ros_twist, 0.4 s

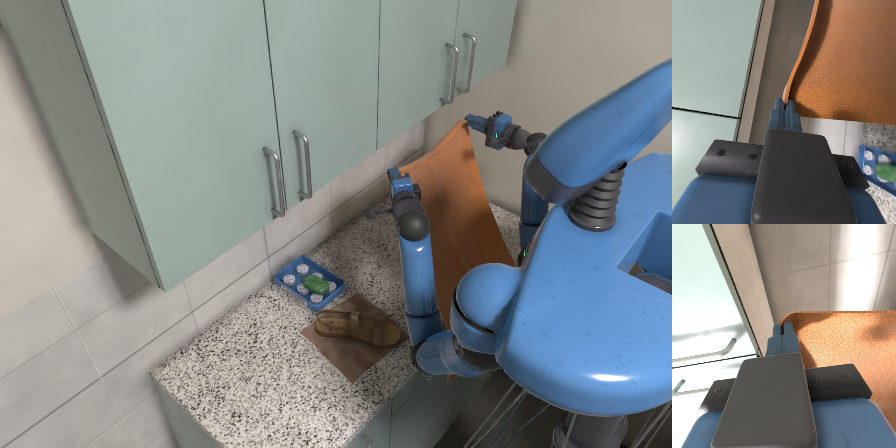R 553 -491 1387, 100 -5 -3, -3 0 -100, 3. L 556 -128 1389, 76 -65 -6, -9 -1 -100, 3. Camera -166 848 2271, 52 -54 -66, -74 -68 -3

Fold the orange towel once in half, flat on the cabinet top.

right_twist: {linear: {x: 0.230, y: 0.006, z: -0.037}, angular: {x: -0.04, y: -0.39, z: -0.26}}
right_gripper: {position: 0.001}
left_twist: {linear: {x: 0.226, y: -0.005, z: -0.036}, angular: {x: -0.13, y: -0.42, z: 0.42}}
left_gripper: {position: 0.000}
